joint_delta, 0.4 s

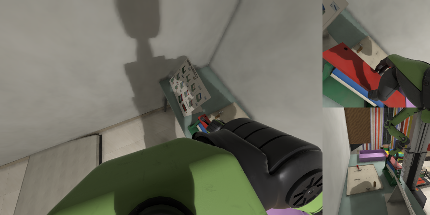R joints -45 41 126 -94 104, 152 -389 215, -20 5 -98, 15 -99 -8, 52, tips 15 15 124, 24 82 125, 6 82 125, -10 44 56. Torso joints 933. Base. Camera 109 -19 906, 42 -13 -90, -29 -96 0

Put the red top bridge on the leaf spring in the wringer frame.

R503490488514494485t502537489i499480496m499481495r500500500 B500500500
